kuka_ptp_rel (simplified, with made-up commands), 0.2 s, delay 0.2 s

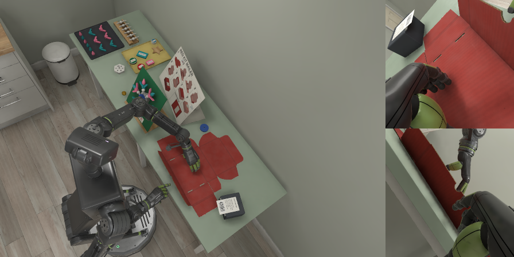R joints -39 15 -25 134 -30 -22 7, 306 -86 858, 63 0 -77, 67 51 55, 71, tips 15 -12 123, 15 105 123, 6 43 74, -10 40 66, -22 39 60. L joints 68 30 -85 85 90 -48 -37, 503 30 871, 8 0 -100, -14 99 -2, 80, tips 15 1 125, 21 -94 126, 4 -94 125, -12 -95 121, -27 -95 107. Torso joints 454. Base. Camera 159 -472 2444, 25 40 -88, 92 -37 10

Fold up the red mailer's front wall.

R: PTP_REL {A1 0.08, A2 0.02, A3 -0.02, A4 -0.01, A5 0.05, A6 -0.08, A7 0.00}
R: GRIP(71.8)
L: PTP_REL {A1 -0.35, A2 -0.28, A3 0.02, A4 -0.66, A5 0.08, A6 0.18, A7 -0.54}
L: GRIP(79.6)
L: SET_thumb({thumb_x 0.4, thumb_y -1.1, thumb_z -0.2})
